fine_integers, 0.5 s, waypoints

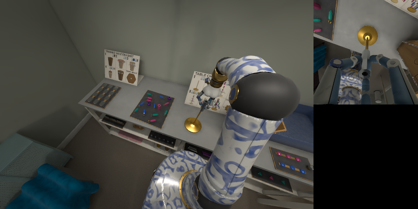R 489 35 1094, -11 1 -99, -15 -99 1, 23, tips 0 -20 146, 17 10 146, -16 10 147. Base. Head 20 52. Camera 10 177 1609, 58 21 -79, 34 -94 0
48856,3526,109375,-31279,2371,1664,2290,0,-1967,14572,1698,962,14572,-1638,994,14655,0,0,0,3480,9082

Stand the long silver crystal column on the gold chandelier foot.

48856,3526,103375,-29834,2090,7407,714,0,-1837,14550,1375,839,14452,-1191,734,14381,12,30,-1,3475,9083
